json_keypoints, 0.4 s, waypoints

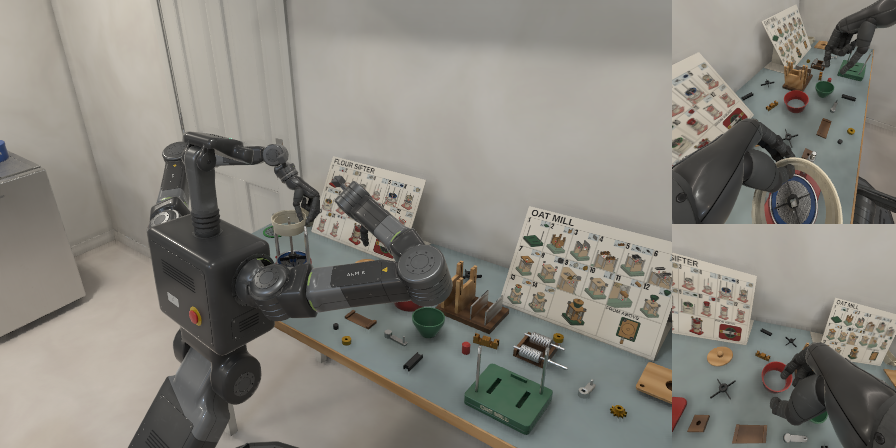R 418 -164 263, 9 33 -94, 97 -26 0, 18, tips 15 24 124, 15 70 126, 6 43 74, -10 40 66, -21 39 59. L 411 108 240, -44 -28 -85, -75 64 18, 0, tips 16 -37 124, 24 -52 126, 6 -51 123, -10 -42 56, -22 -42 51. Base. Camera -560 -1044 991, 61 64 -46, 70 -71 -6
{"right": {"points": [407.0, -203.1, 375.4, 399.6, -158.7, 262.6, 436.0, -168.5, 262.6], "thumb": [14.9, 23.8, 124.2], "index": [14.8, 69.9, 125.7], "middle": [6.3, 43.3, 73.8], "ring": [-9.6, 40.4, 65.9], "little": [-21.5, 39.0, 59.4]}, "left": {"points": [463.9, 140.7, 342.0, 403.1, 113.9, 241.6, 418.0, 101.2, 237.9], "thumb": [15.6, -37.0, 123.9], "index": [24.2, -52.3, 125.9], "middle": [5.5, -51.0, 123.4], "ring": [-10.4, -42.5, 56.1], "little": [-21.9, -42.1, 50.9]}, "base": [0.0, 0.0, 0.000]}

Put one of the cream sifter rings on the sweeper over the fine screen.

{"right": {"points": [406.6, -203.3, 374.4, 399.0, -158.7, 261.6, 435.6, -168.6, 261.6], "index": [14.8, 68.9, 124.8], "middle": [6.2, 43.5, 74.1], "ring": [-9.7, 40.6, 65.1], "little": [-21.3, 38.9, 59.3]}, "left": {"points": [464.4, 139.6, 284.7, 403.5, 113.0, 184.4, 418.5, 100.2, 180.6], "thumb": [20.6, -52.9, 117.9], "index": [21.2, -42.4, 121.6], "middle": [5.3, -46.3, 121.1], "ring": [-10.6, -42.7, 56.0], "little": [-21.4, -41.7, 51.2]}, "base": [-0.2, 0.2, 0.000]}
